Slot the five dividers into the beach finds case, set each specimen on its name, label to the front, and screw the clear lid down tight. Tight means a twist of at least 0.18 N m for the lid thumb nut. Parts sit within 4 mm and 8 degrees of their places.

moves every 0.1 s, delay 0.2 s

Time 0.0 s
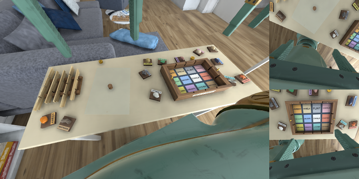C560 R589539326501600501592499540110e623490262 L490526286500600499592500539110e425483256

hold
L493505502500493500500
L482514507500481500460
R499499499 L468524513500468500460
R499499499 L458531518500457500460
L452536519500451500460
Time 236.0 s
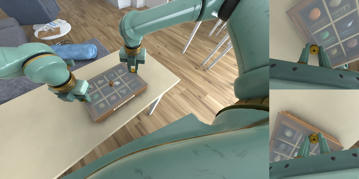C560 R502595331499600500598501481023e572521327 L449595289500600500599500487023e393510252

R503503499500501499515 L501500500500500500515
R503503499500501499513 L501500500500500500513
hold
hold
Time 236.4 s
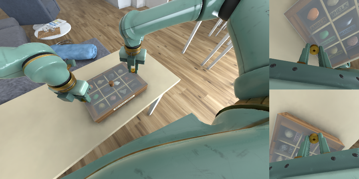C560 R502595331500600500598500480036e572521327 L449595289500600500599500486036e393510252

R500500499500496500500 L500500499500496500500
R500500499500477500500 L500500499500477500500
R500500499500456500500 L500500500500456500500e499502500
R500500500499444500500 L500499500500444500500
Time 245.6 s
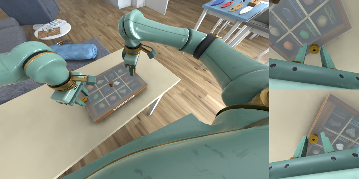C560 R502595331499600500496500400036e572558325 L449594289500600500503500400036e387534251

R500500499500466500500 L501500499500466500500e500505500
R500499499500487500500 L501500500500487500500
hold
R500499499500505500500 L500500500500504500500
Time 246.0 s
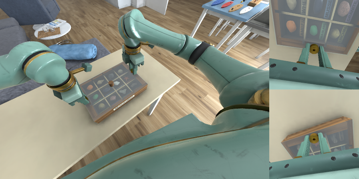C560 R502595331500600500555500416024e570562324 L449594289500600500560500420024e387537251

R500500499500524500500 L500500500500524500500
R500500499500545500500e504489503 L500500500500546500500
R501500499500556500500 L501500500500556500500
R501500499500558501500 L501500500500558500500
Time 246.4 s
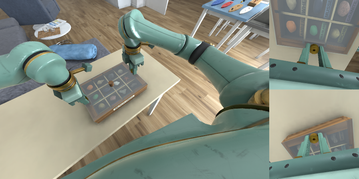C560 R502595331500600500535500406023e571560325 L449594289500600500541500409023e387534251

R501500499500558501500 L501500500500558501500
R501500498500558500500 L500500500500558501500
R501500498499559500500e503486503 L500500500500558500500
R501500498499559500500 L501500500500558500500
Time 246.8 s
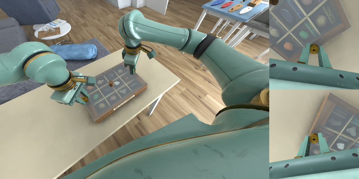C560 R502595331500600501454500411023e573552327 L449594289500600500459500409023e387529251

R501501498499558500500 L501500500500557500500
R501501498499559500500 L501500500500558500500
R501501497500558501500 L501500500500558500500
R501501497500558501500 L501500500500558501500
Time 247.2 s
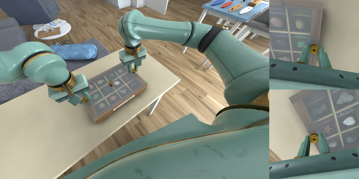C560 R502595331500600500403500476023e574546328 L449594289500600500405500470023e388524251

R501501497499558500500 L501500500500557501500
R501501497499559500500 L501500500500558500500
R501501497499559501500 L501500500500558500500
R501501497499559501500e501490500 L501500500500558500500e505487502
